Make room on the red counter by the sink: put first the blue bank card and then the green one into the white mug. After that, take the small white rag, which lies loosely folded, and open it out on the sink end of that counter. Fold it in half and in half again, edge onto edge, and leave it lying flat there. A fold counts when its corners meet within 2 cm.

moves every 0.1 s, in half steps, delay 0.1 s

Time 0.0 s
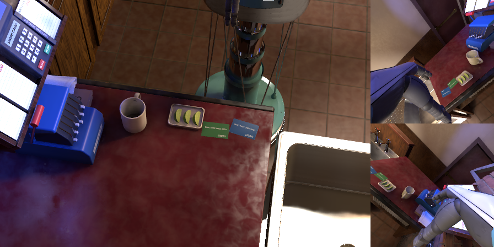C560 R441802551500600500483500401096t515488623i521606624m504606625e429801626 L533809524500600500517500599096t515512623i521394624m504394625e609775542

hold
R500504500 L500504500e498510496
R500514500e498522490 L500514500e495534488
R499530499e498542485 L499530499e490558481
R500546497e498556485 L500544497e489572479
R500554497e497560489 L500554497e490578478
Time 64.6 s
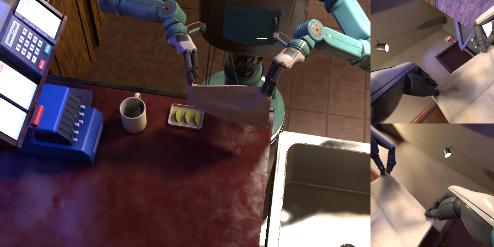C560 R505837480517558421513419443000t512549623i521544623m504558625e439853574 L557836470457558430530582549000t515458626i522447626m504450626e647865525

R501536502e506590471 L501536502e471582481
R501522504e511582467 L501524504e467570481
R501508504e513560473 L501508504498500501500e471548486
Re509530487 Le482522495
R499498502498500501500
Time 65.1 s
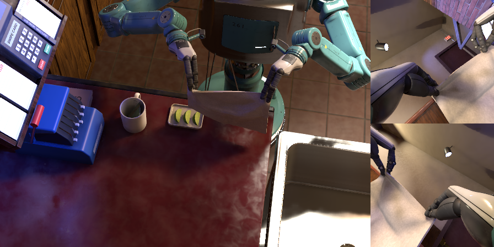C560 R505843480518558421513419443000t512549623i521544623m504558625e441874566 L557842470457557430530582549000t515458626i522447626m504450626e640883520

hold
hold
hold
hold
L501500502
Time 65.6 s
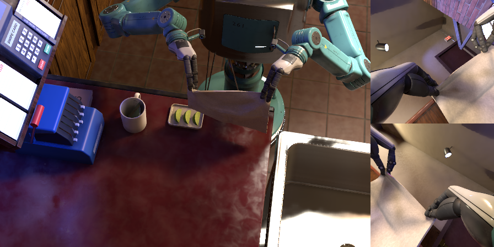C560 R505843480518558420513418444000t512549623i521544623m504558625e441875566 L557842470457557430530582549000t515458626i522447626m504450626e639884520

R500500500
hold
hold
hold
hold
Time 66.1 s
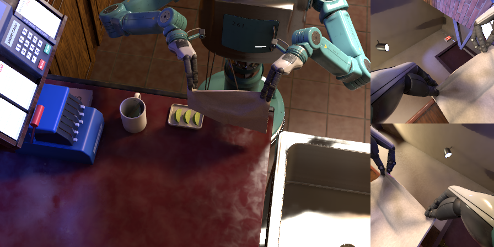C560 R505843481518558420513418444000t512549623i521544623m504558625e441875566 L557842471457557430530582549000t515458626i522447626m504450626e639884520

hold
hold
hold
hold
hold
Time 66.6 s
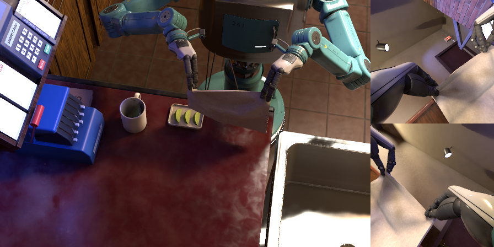C560 R505843480518558420513418444000t512549623i521544623m504558625e441875566 L557842471457557430530582549000t515458626i522447626m504450626e639884520

R495512483502502499500 L495510497501494498500
R488524466504506501500 L491524492505488496500
R484542453509506502500 L486540488507486496500
R483550449511506501500 L485552479511488495500
R485552444513504502500 L488552460513492494500
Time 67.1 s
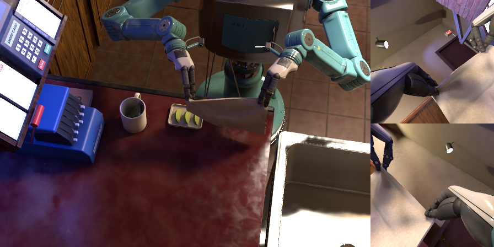C560 R503849473515561422511421440000t512549623i521544623m504558625e443876565 L555848469464561429528579554000t515458626i522447626m504450626e636885520

R488546439513502502500 L489548441513496494500
R489540434513500502500 L490542430511500495500
R489540434511500503500 L489540428511500495500
R489542436511500503500e522494477 L489544428511500495500
R489550441511500503500 L490548432511500495500
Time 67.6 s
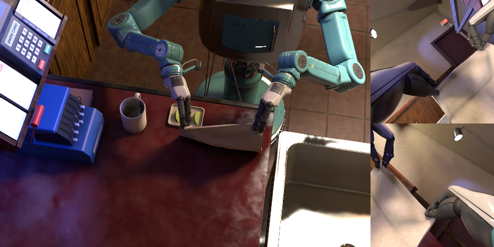C560 R500862457513570430512429431000t512549623i521544623m504558625e448878559 L552860453469570436530571563000t515457626i522447626m504450626e631887519

R488552445511500503500 L491554434511500495500e482496497
R491556448511500503500 L490556438509500495500
R491558450511500503500 L491558440509500495500
R491560450513500502500 L492560440511500495500
R492560452513502502500 L491562442513500494500
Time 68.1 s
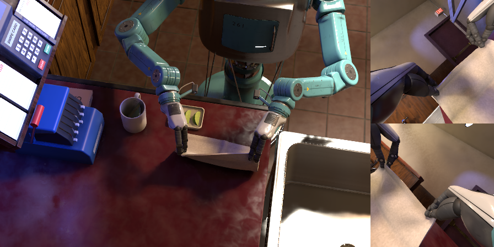C560 R497877444511578438514437424000t512549623i521544623m504558625e455878553 L549875437473578443534563570000t515457626i522447626m504450626e625887518

R491560457515502502500 L492560446515500494500
R494554464516500504500 L492554452515500494500
R495544468516500504500 L494546458514500492500
R496538472516500504500 L495538464514500492500
R496534474516500504500 L496534466513500494500
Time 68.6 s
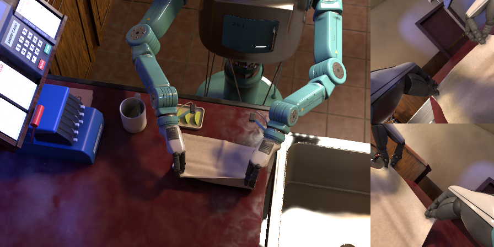C560 R496891434509586449515449416000t512549623i521544623m504558625e464878547 L547890425478586454537551578000t515457626i522447626m504450626e614883518

R495526476511500503500 L495526470509500495500
R496518478 L497518476
L498508486502500499500
R499502496
hold
